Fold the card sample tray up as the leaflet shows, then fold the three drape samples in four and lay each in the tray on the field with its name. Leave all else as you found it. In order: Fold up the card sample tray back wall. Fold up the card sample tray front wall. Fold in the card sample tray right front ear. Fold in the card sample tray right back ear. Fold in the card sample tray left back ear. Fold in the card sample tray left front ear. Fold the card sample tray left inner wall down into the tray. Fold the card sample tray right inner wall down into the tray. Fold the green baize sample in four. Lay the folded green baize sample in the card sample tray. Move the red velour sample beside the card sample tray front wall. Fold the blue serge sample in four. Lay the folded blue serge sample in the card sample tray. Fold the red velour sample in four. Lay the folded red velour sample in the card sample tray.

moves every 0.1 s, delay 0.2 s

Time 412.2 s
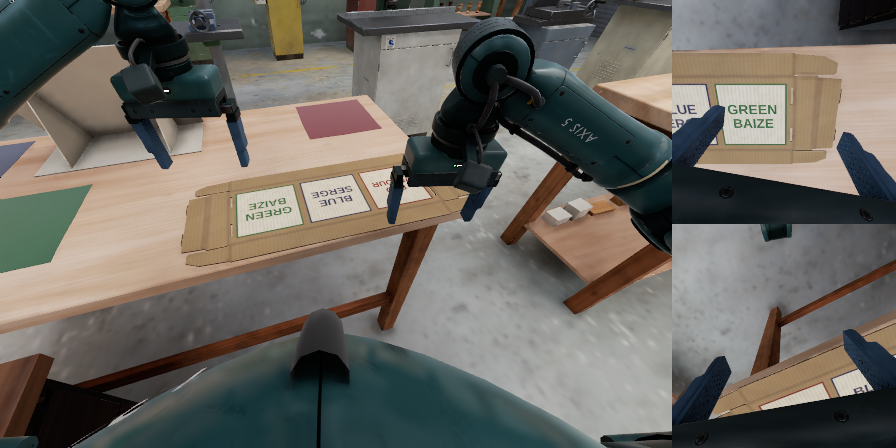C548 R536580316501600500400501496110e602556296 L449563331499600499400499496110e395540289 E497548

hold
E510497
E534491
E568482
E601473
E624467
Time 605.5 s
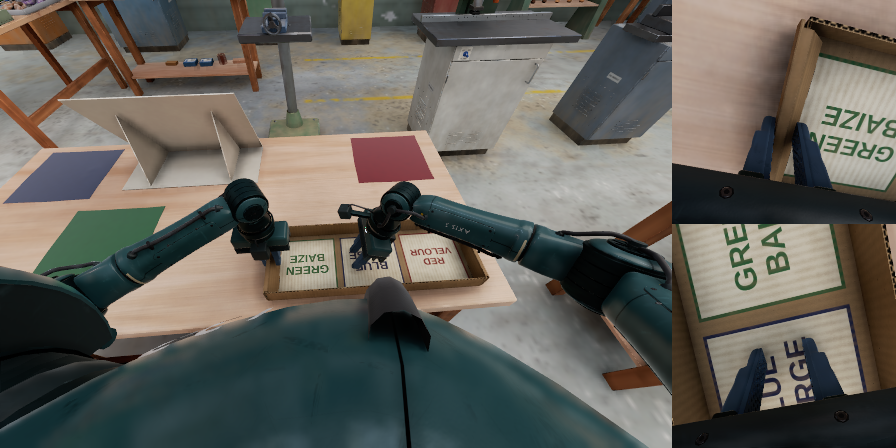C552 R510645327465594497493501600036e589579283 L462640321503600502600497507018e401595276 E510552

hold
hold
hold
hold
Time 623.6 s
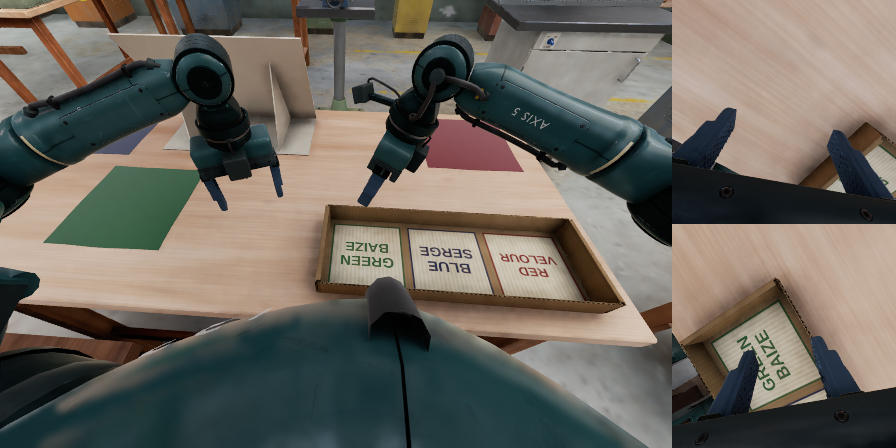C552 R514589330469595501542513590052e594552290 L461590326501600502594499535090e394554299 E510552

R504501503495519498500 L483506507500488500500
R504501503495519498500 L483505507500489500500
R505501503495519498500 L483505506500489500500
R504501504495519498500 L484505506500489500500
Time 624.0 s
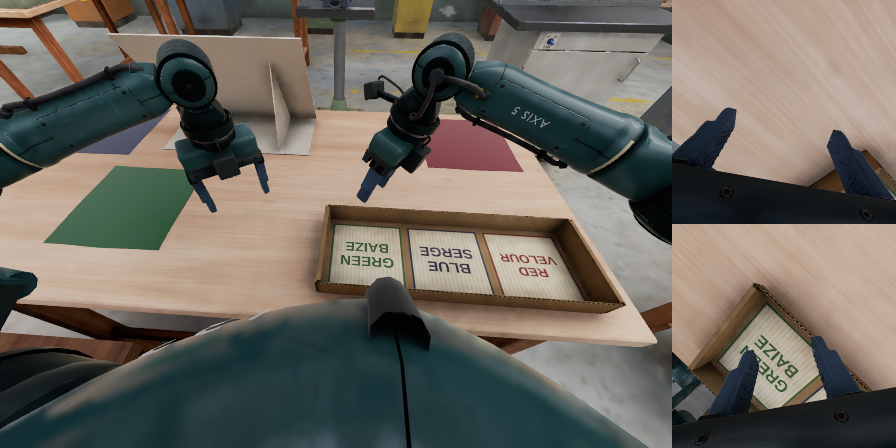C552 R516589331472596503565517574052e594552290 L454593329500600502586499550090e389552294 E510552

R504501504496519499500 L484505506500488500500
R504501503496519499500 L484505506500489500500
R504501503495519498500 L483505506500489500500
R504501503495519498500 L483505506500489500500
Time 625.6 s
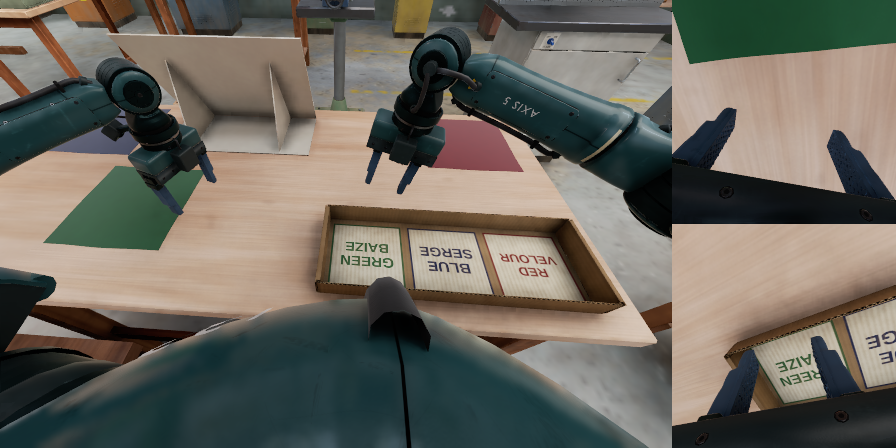C552 R523591336482598502594517469052e592550291 L426600339499600501537499593090e379551281 E510552

R503502502497519501500 L483504506500488500500
R504503502497519500500 L483504505500489500500
R503503502496519500500 L483505505500489500500
R503502502496519500500 L484506505500490500500
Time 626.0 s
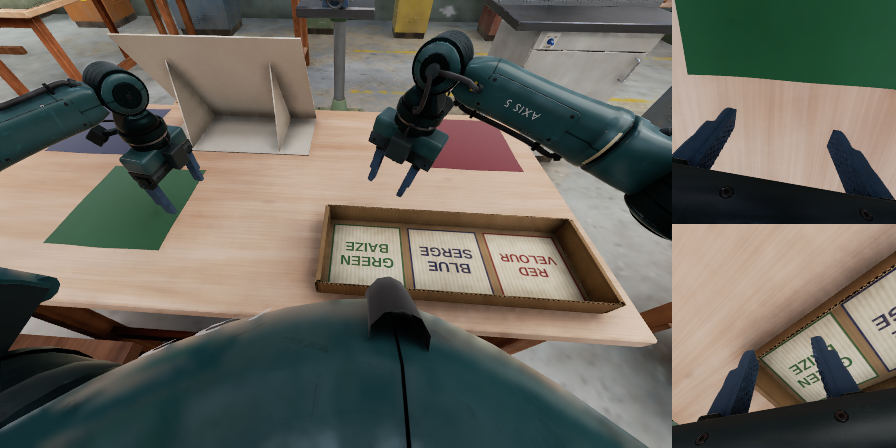C552 R524592337482598502581516444052e592551291 L419602342499600501521499598090e377551279 E510552

R502501503497520501500 L488506505500493500500
R503502503497520501500 L492506503
R503502502496519500500 L495506501
R503502502496519500500 L495507501
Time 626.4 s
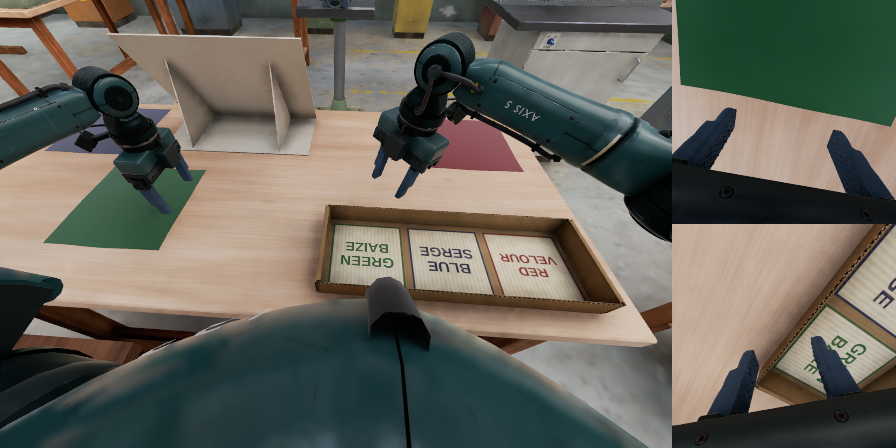C552 R526593338482598502562513423052e593551291 L413605344499600501509499600090e377551277 E510552

R502502503497519500500 L495508502
R503503503497519500500 L494507503
R503502503497519500500 L495506502
R503502503497519500500 L495506502
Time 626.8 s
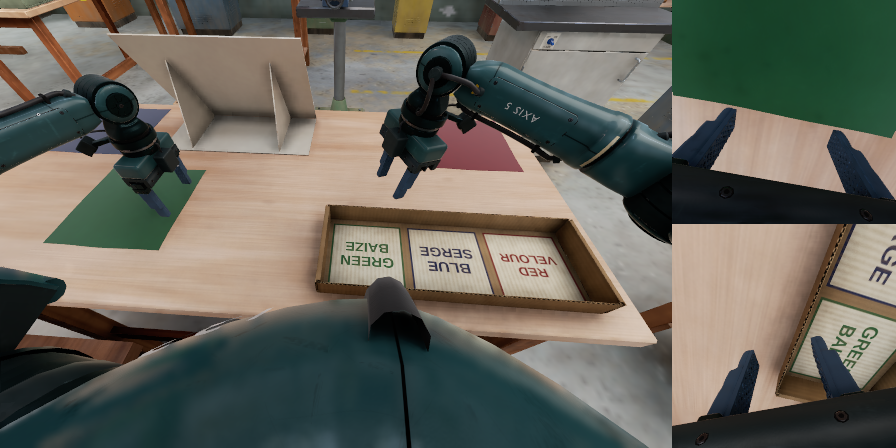C552 R527594339483598502538509408052e593552291 L411608344499600501509499600090e377551277 E510552

R503502503497519501500 L494507502
R504503503496519501500 L494507502
R504502502496519500500 L494507502
R503501502497518500500 L495506502
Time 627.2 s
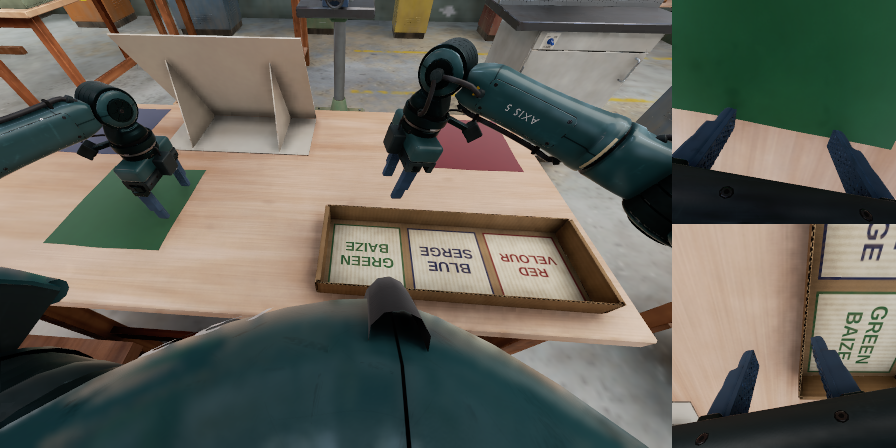C552 R528595340483598502511504401052e593552291 L409610345499600501509499600090e377552277 E510552

R501501501498511500500 L497504501
hold
hold
R500500500500500500500
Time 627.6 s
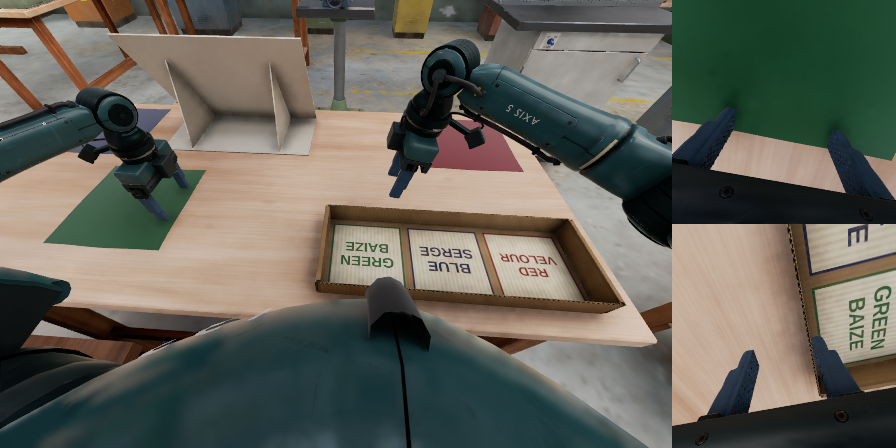C552 R529595340483599502490500400052e593553290 L407613346499600501509499600090e377552277 E510552

hold
hold
hold
hold
L500499500
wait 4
L500501500
L500502500
L500503500
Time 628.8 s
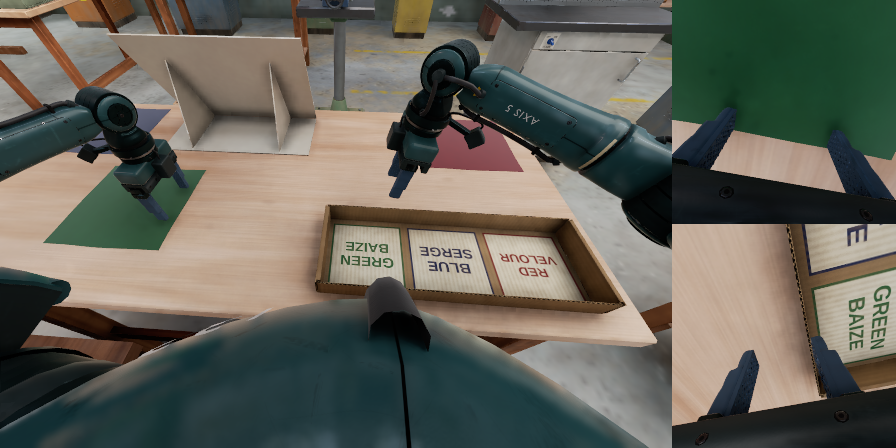C552 R529595340483599502490500400052e593553290 L407612346499600501509499600090e376552277 E510552

hold
L500502500
L500502500
L500502500
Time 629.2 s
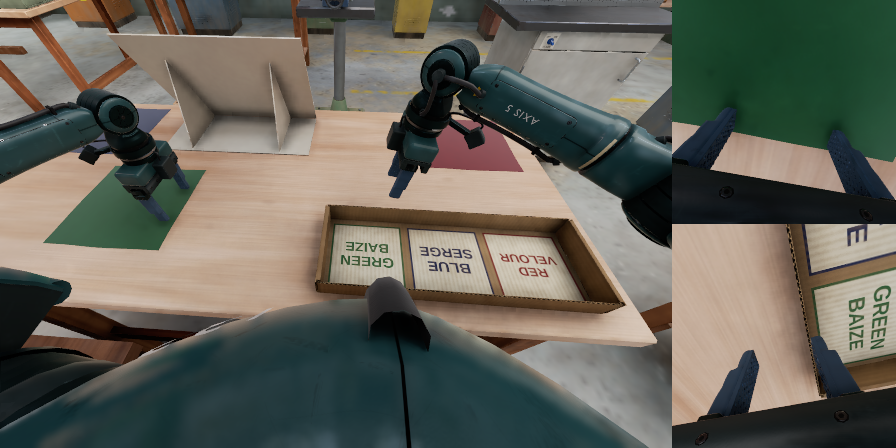C552 R529595340483599502490500400052e593553290 L407613346499600502509499600090e377552277 E510552

L500502500
L500502500
L501502500
L501502500
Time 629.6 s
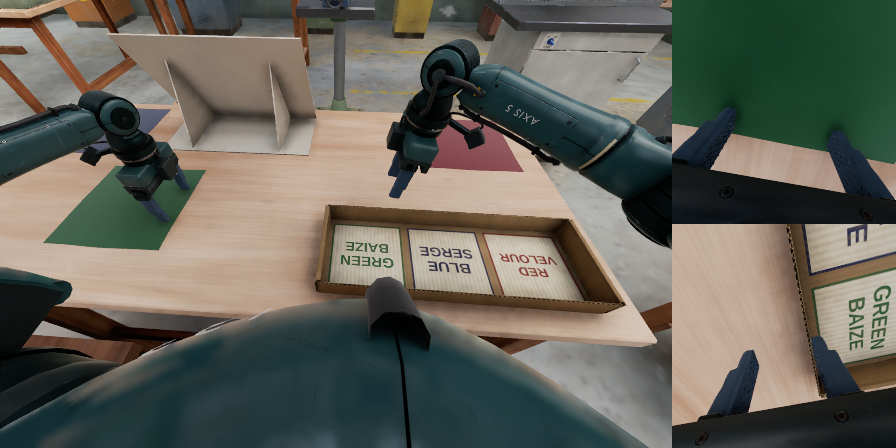C552 R529595340483599502490500400052e593553290 L407614346499600501509499600090e377552277 E510552

L500502500
L500502500
L500503500
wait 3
L503502500
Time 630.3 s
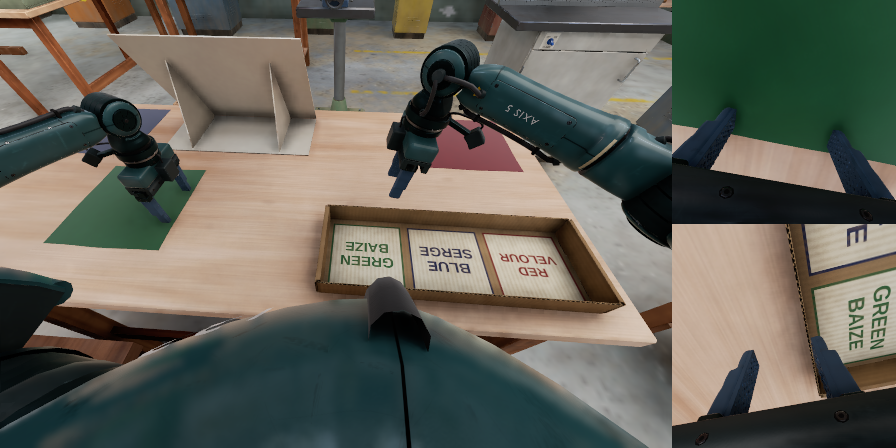C552 R529595340483599502490500400052e593553290 L407615346499600501509499600090e377553277 E510552

L509502499
L515502499
L517502500
L517501500
L517501500
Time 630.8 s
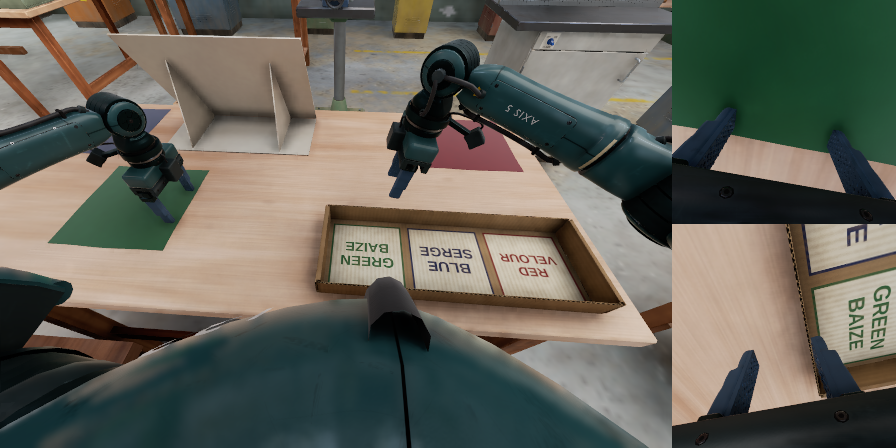C552 R529595340483599502490500400052e593553290 L410614346499600501509499600090e377553278 E510552

L517502500
L517501500
L517501499
L517501499
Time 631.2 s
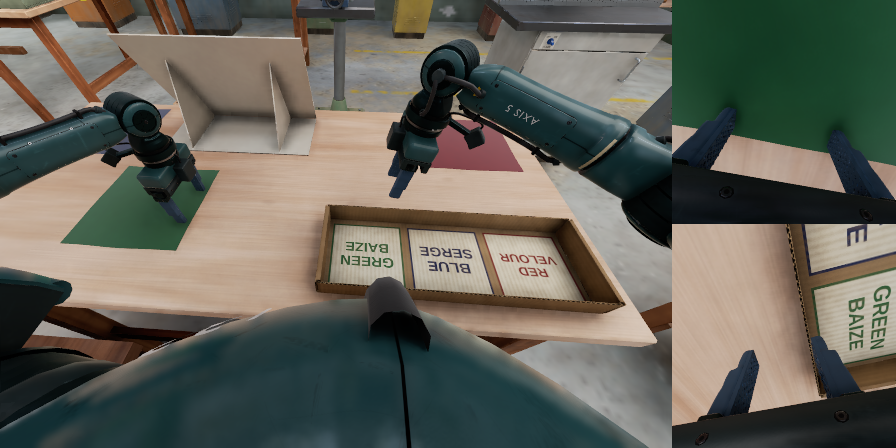C552 R529595340483599502490500400052e593553290 L417614346499600501509499600090e379555281 E510552

L517501499
L517501500
L513501500
hold
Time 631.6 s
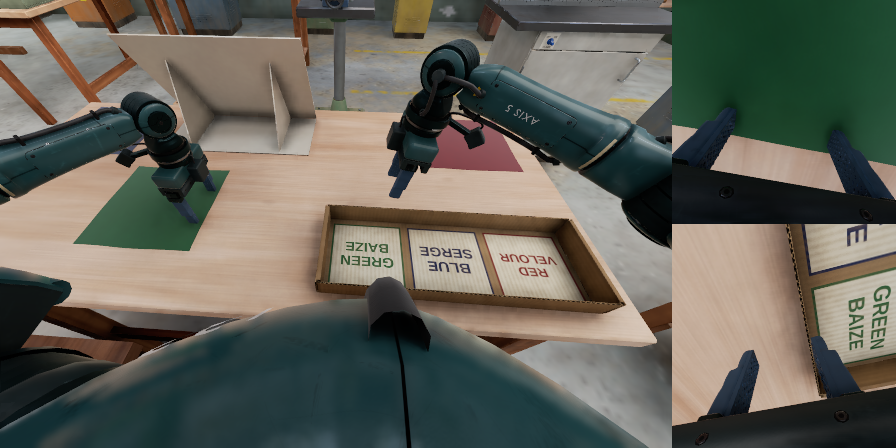C552 R529595340483599502490500400052e593553290 L424614345499600501509499600090e381556283 E510552

hold
hold
L506501500
L516501500
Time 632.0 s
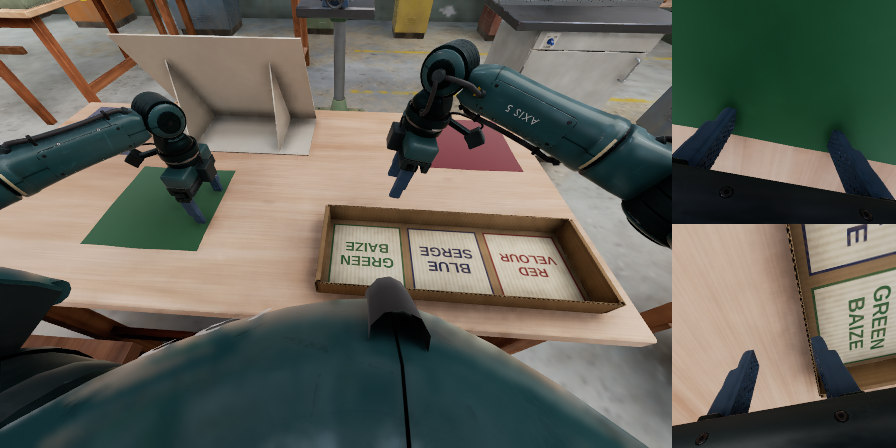C552 R529595340483599502490500400052e593553290 L427614345499600501510499600090e382557285 E510552

L524501500
L526501500
L526501499
L527501499
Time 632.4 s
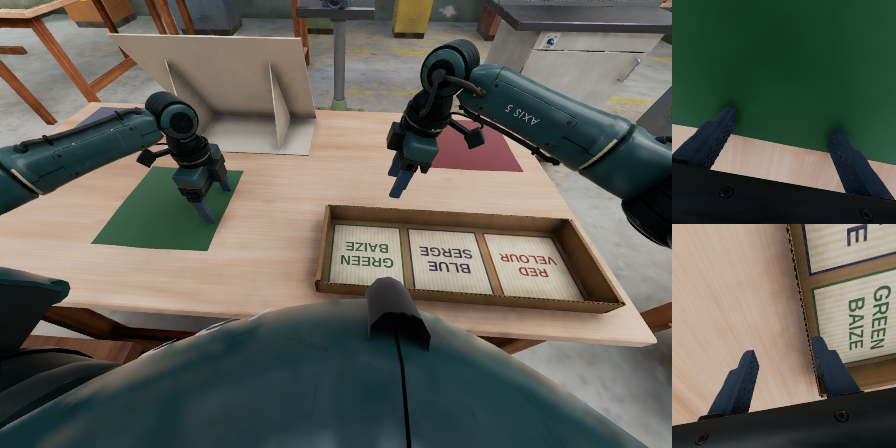C552 R529595340483599502490500400052e593553290 L434614345499600501509499600090e384558287 E510552

L527501499
L526501499
L525501499
L526501500
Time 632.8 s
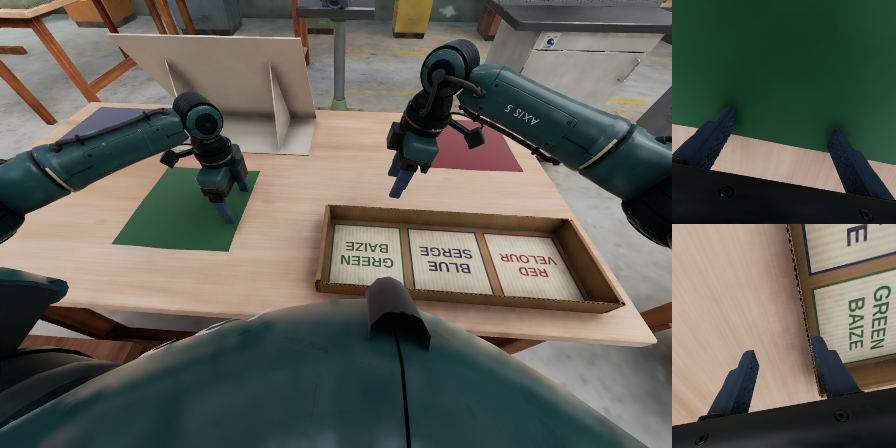C552 R529595340483599502490500400052e593553290 L444614345499600501510499600090e389561292 E510552

L526501500
L526501499
L526501499
L526501500
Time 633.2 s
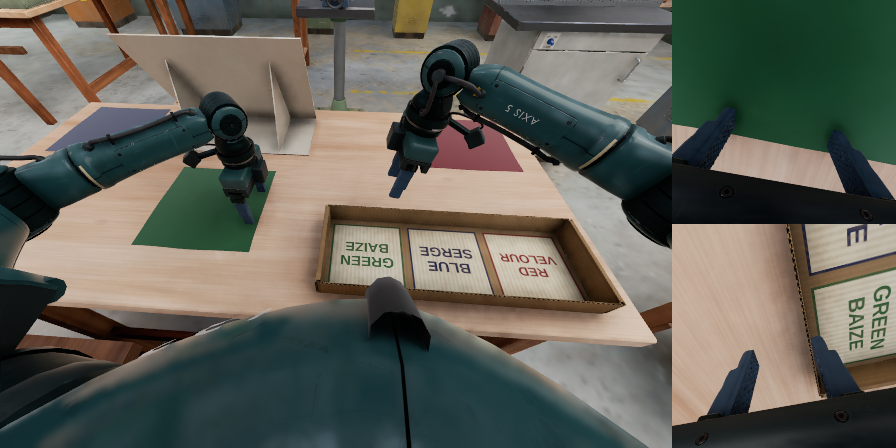C552 R529595340483599502490500400052e593553290 L455614345499600501510499600090e395563297 E510552

L526501500
L526501499
L526501499
L526501500
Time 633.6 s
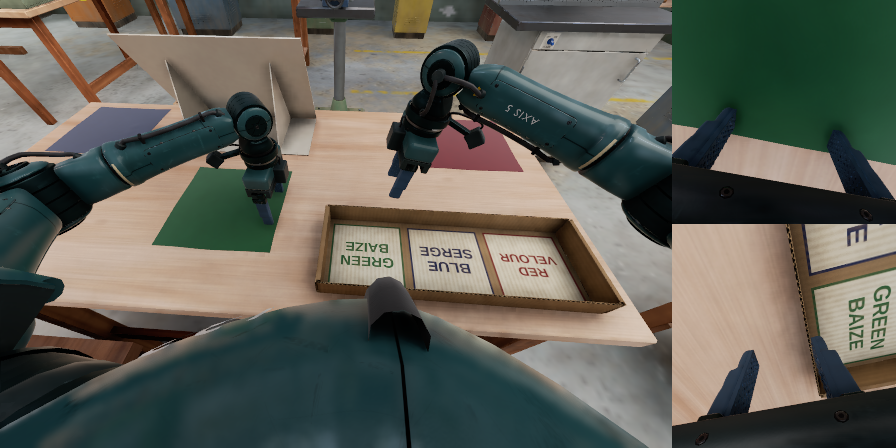C552 R529595340483599502490500400052e593553290 L466614345499600501510499600090e402565302 E510552

L525501500
L525501499
L526501499
L526501500500500499500
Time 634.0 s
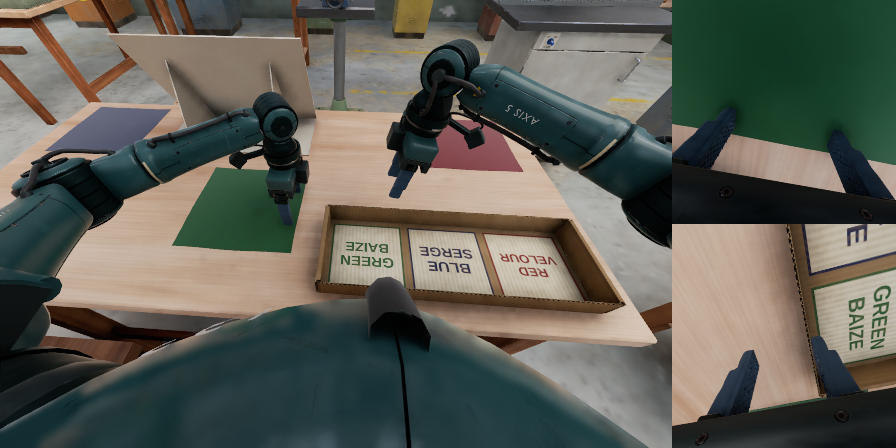C552 R529595340483599502490500400052e593553290 L476614344499600501509499600090e410567306 E510552

L521501500
hold
hold
hold
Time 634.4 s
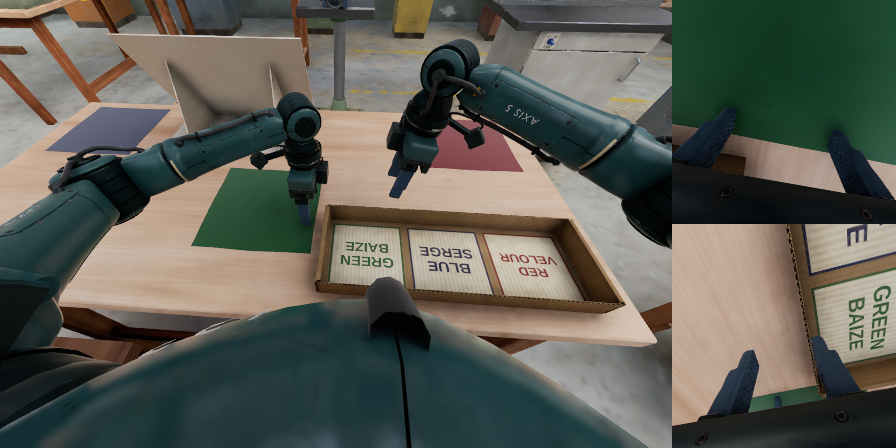C552 R529595340483599502490500400052e593553290 L486614344500600501510499600090e418568309 E510552

R499501500 L499497500500500500490
R498501500500499500500 L498492500500500500490
R497501499 L498487501500499500463
R496501499501499500500 L496487500
R486503501 L487492501500500499500
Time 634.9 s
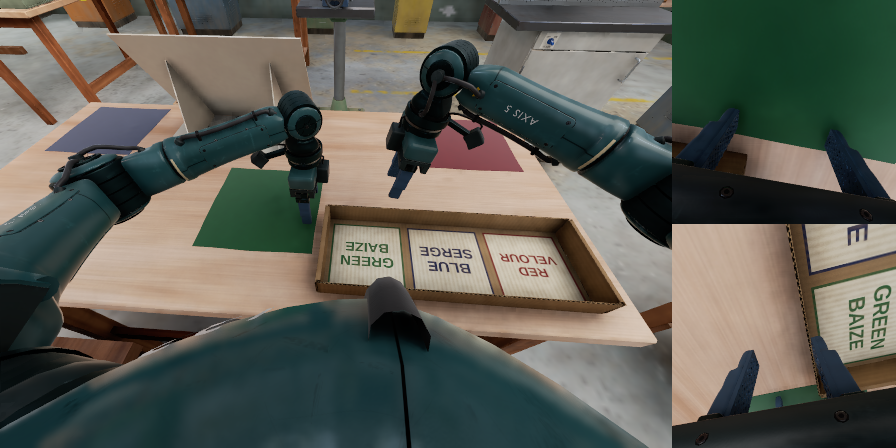C552 R529596340483599502491500400052e593553290 L485613344500600501510499600080e418568309 E510552

R474504502 L477497502500500498500
R467504502 L470499502500500497500
R466503502 L469499501500500497500
R467502503 L470499500499499497500
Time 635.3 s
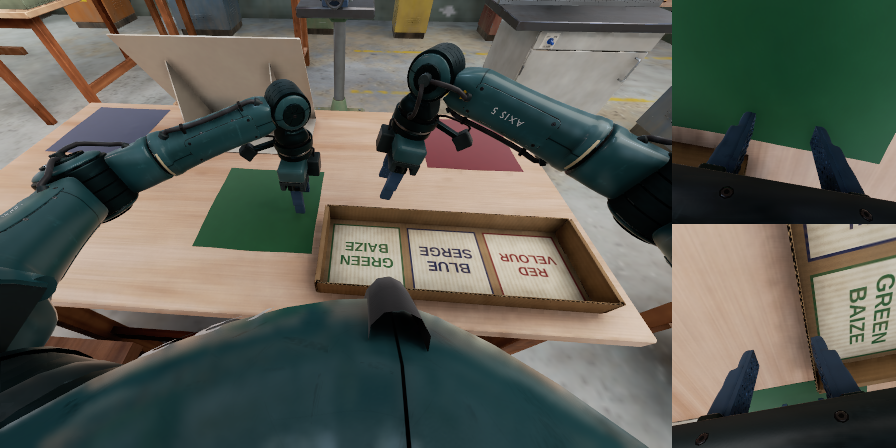C552 R523597341483598502492501400052e589553292 L480610345501600501509499600052e414566308 E510552

R466502503 L470499501499499497500
R466502504 L470499502500500497500
R466502503 L469499502500500497500
R467503503 L470498502500500497500
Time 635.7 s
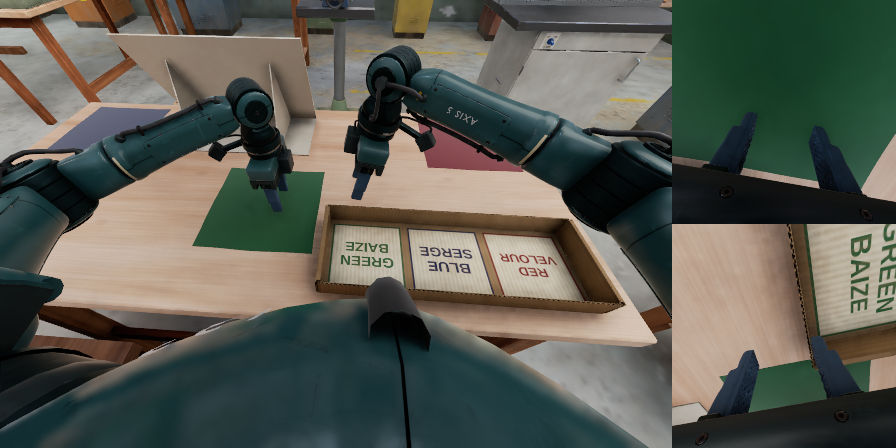C552 R509598342483599502492501400052e577553296 L468609345506600501508499600052e403565302 E510552

R468504502 L469498503499499497500
R468503502 L469499502499499497500
R469503502 L470500502500500497500
R475508502 L479502501500500498500
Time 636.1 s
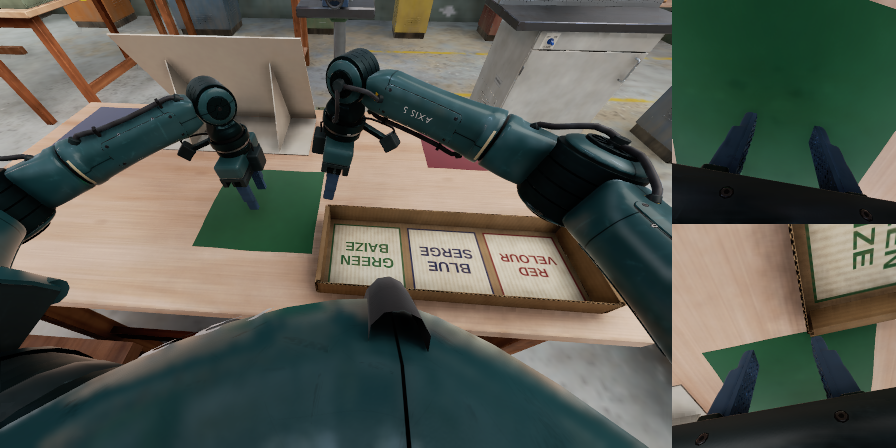C552 R495599343483599502492501400052e565553299 L455608346510599501508499600052e393563295 E510552

R483514502 L488505501
R488518502 L494506501
R489518501 L494506501
R488518500 L494506500
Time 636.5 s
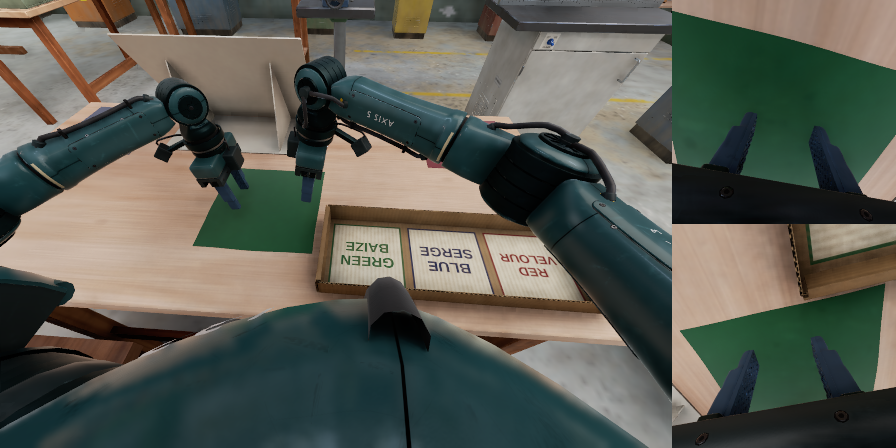C552 R484602343483599502492501400052e554553299 L446609346513599500507499600052e388562290 E510552

R489518501 L494506499
R489518501 L494506499
R490517501 L494505500
R493510500 L496503500
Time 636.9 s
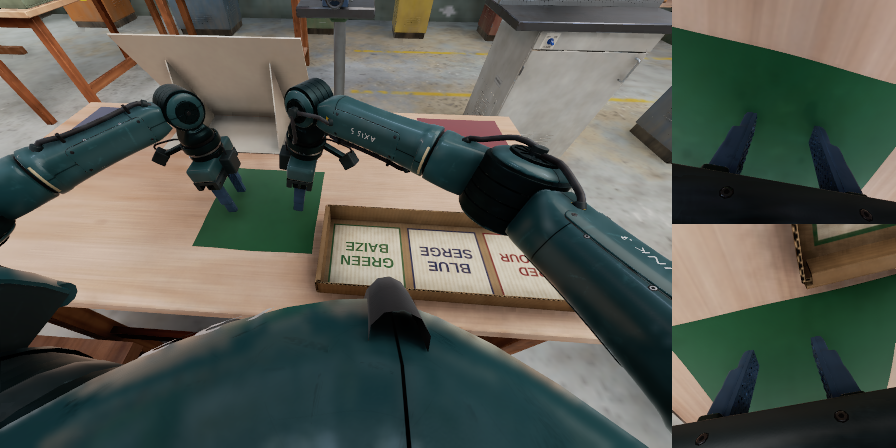C552 R480610344483599502492501400052e549556298 L443612346513599500507499600052e387562289 E510552

hold
R500500500
hold
hold
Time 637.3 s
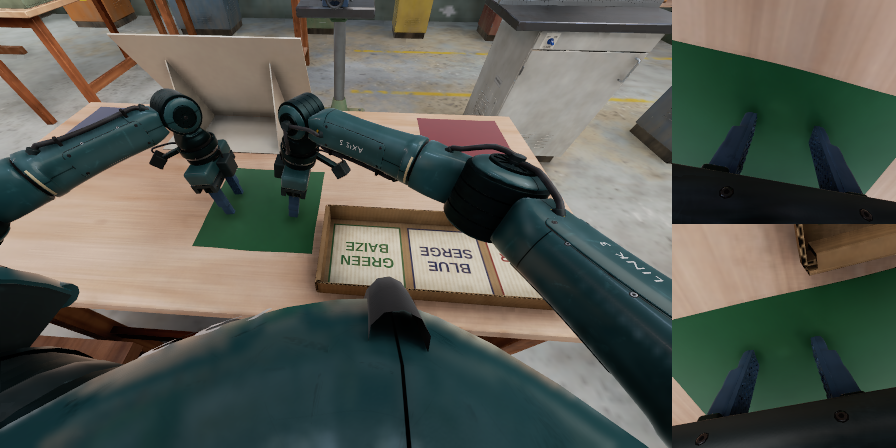C552 R477614344483599502492501400052e545558297 L441613346513599500507499600052e386562288 E510552

R500501500 L500501501
R500503500499500500500 L500503501
R500505499499499500500 L500506502
R500505499 L501506501500501499500
R500504500 L501505500
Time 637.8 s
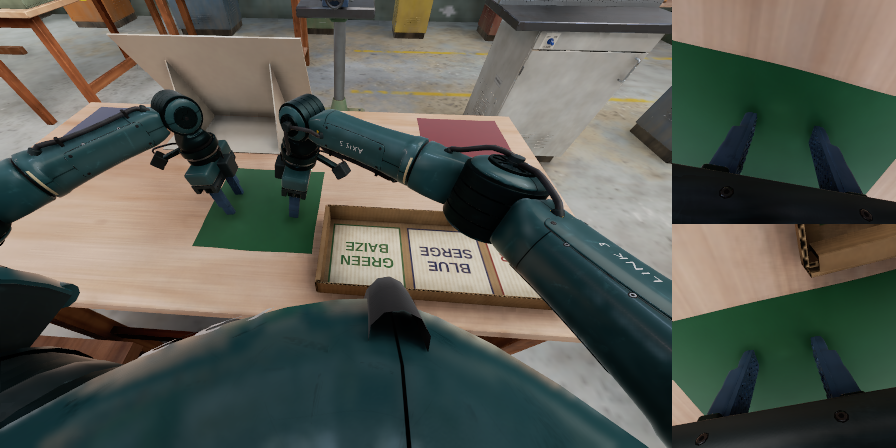C552 R477615344483599502492500400052e545558297 L441614346513599500507499600052e387562288 E510552

R500505500 L500505500500500500500
hold
R500504500 L500504500
hold
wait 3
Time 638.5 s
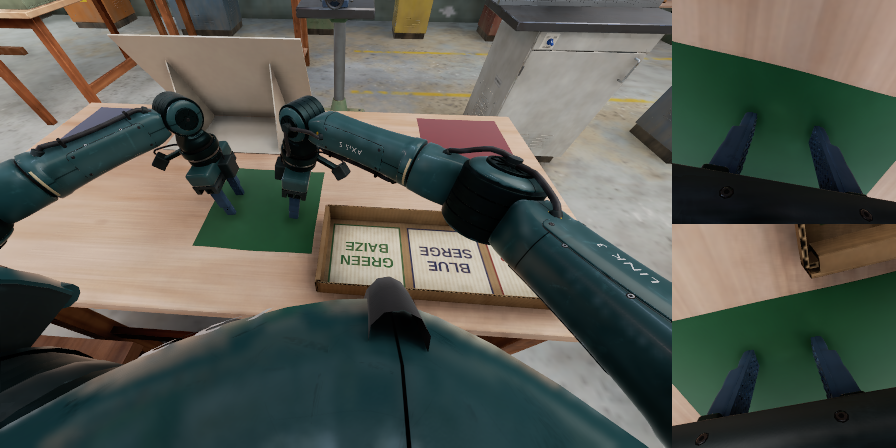C552 R477616344483598502493500400052e545559297 L442614347513599500507499600052e387563289 E510552

R501503500 L500503500
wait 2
R500504500499500500497 L500503500500500500497
L500504500
R500503500500500500497
L500504500500500500497
R501504500499500500497
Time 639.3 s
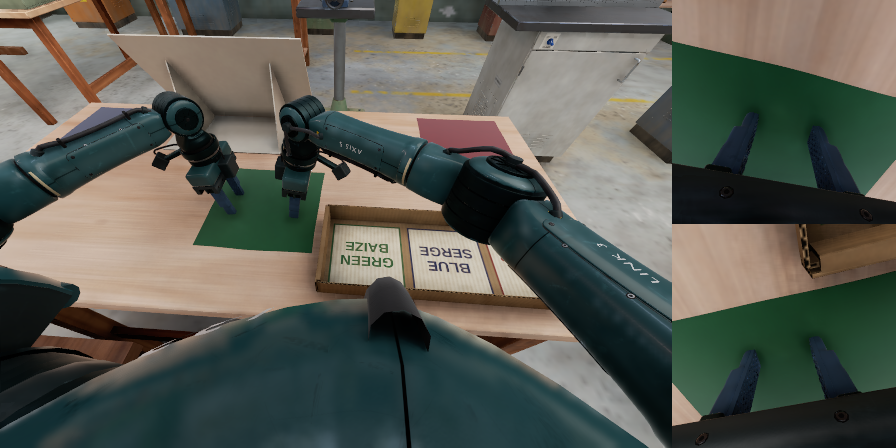C552 R477616344482598501493500400049e544559297 L442614347513599501507498600050e387563289 E510552

L500503500500500500497
R500504500500500500497
L500504500500500500497
R501504500499500500497
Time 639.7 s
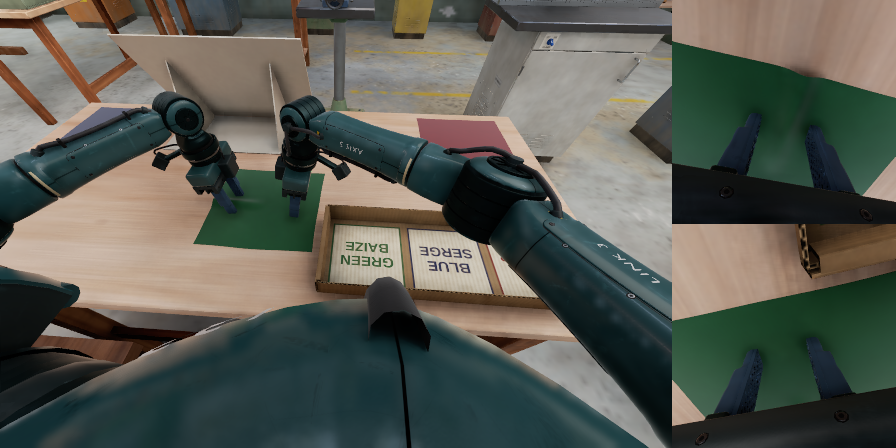C552 R477616344482598501493500400044e545559297 L442614347513599501507498600044e387563289 E510552

L500504500500500500497
R500504500500500499497
L500504500500501500497
R500504500500500500497
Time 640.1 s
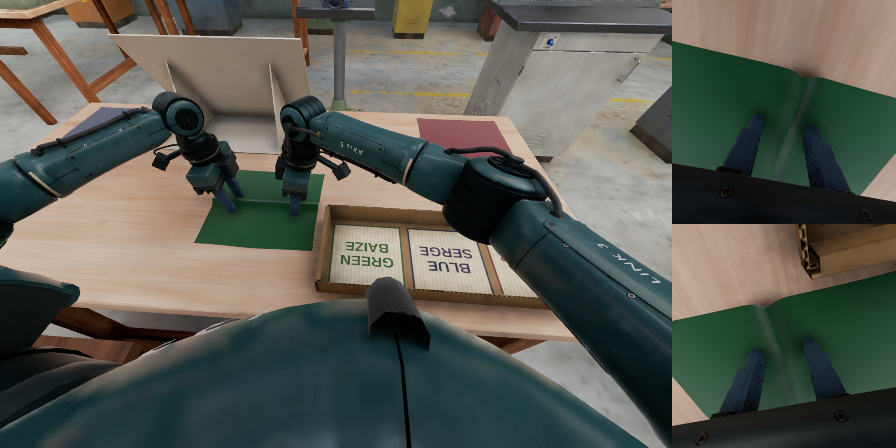C552 R477616344482598501493500400039e545559297 L442614347513599501507498600039e387563289 E510552

L500503500500500500497
R501504501499501500497
L500504500500500500497
R501504500500500500497
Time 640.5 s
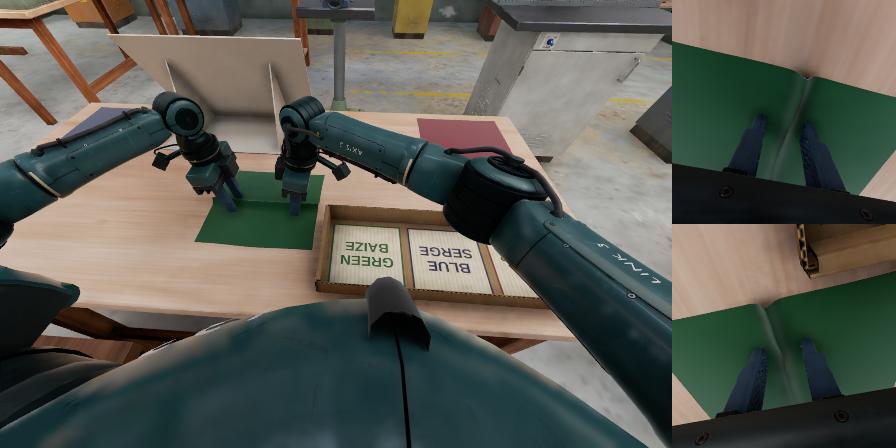C552 R477616344482598502493500400033e545559297 L442614347513599501508498600033e387563289 E510552

L500504500500500500497
R501504500500500499497
L499504500500500500497
R500504501499500500497
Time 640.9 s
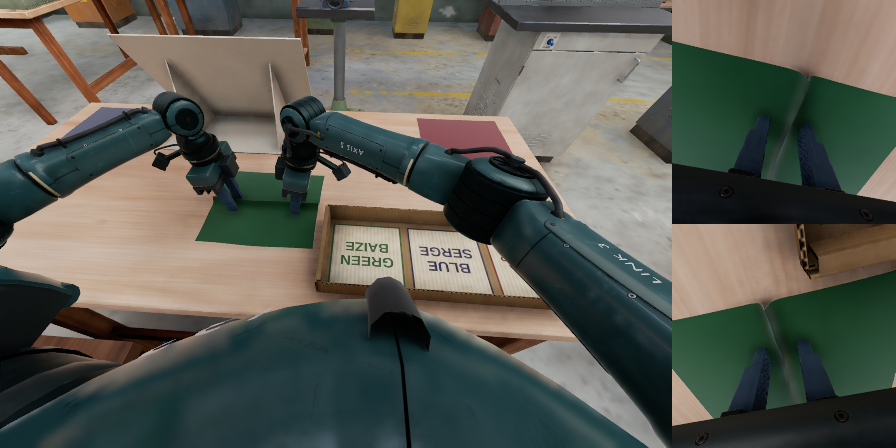C552 R477616344482598502493500400028e545559297 L442614347513599501507498600028e387563289 E510552

R500504501499500500500 L500504501500500500497
R500504501500500500497
L500504500500500500497
R501504500500500500497
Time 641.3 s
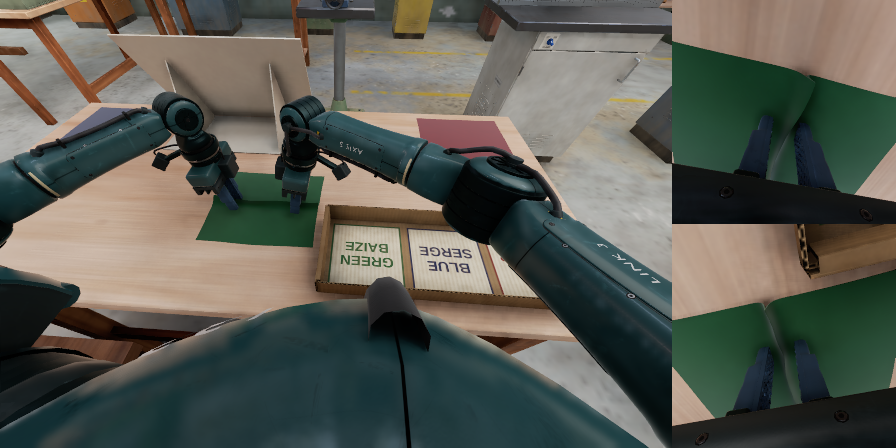C552 R477616344482598501492500400022e544559297 L442614347513599501507498600023e387563289 E510552

L499504500500500500497
R501504500499500500497
L499504500499500500497
R500504501500500499497
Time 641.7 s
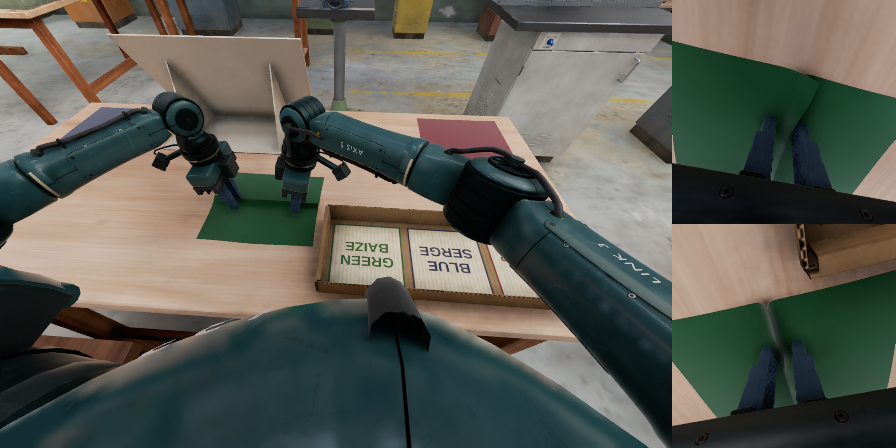C552 R477616344482598502493500400017e545559297 L442614347513599501507498600017e387563289 E510552

L500504500500501500497
R501504500500500500497
L500503500500500500497
R501504501499500500497
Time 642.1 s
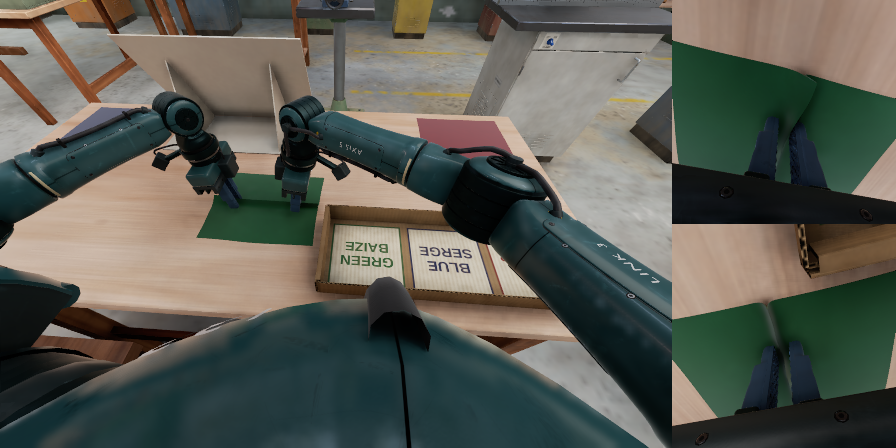C552 R477616344483598502493500400012e545559297 L442614347513599501507498600013e387563289 E510552

L499504501500500500497
R500504500500500499497
L500504500499500500497
hold
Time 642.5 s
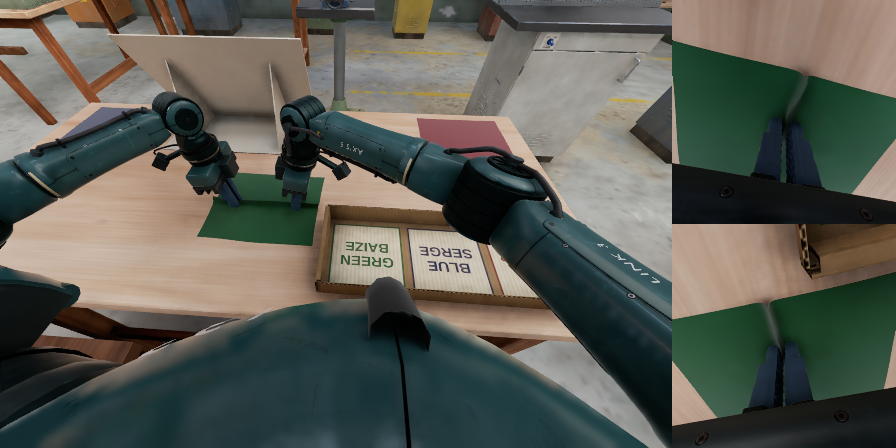C552 R477616344482598501493500400004e545559297 L442614347513599501507498600006e387563289 E510552

hold
hold
R500504500499500500507
L500504499500500500507
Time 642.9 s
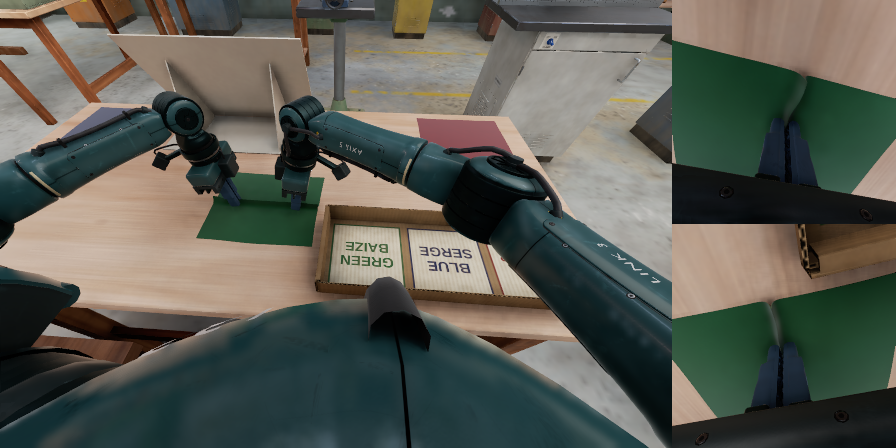C552 R477616344483598502493500400002e545559297 L442614347513599501507498600002e387563289 E510552

hold
hold
hold
hold
hold
R500503500
hold
R500504500
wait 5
R500498500500501500505 L499498499499501500505
R500493500 L499493499
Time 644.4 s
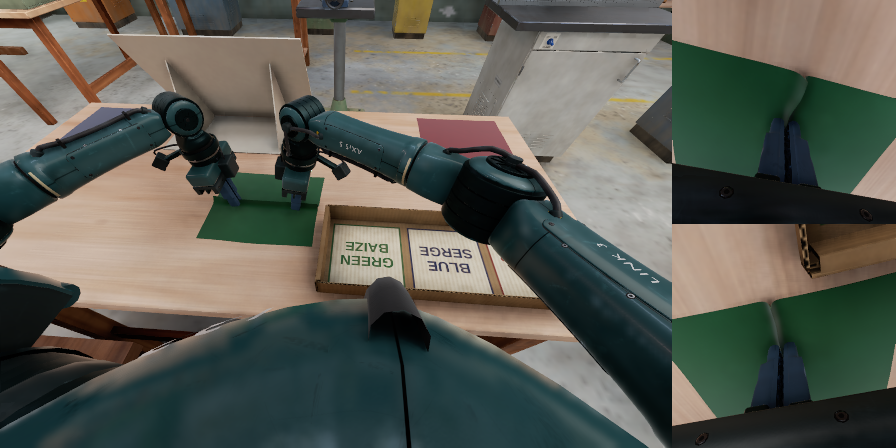C552 R477616344483598501493500400002e544559297 L442614347513599501507498600002e387563288 E510552

R500488501 L499488500499500500500
R501485500 L500485500
R501484501 L500485501
R501485502 L500485502
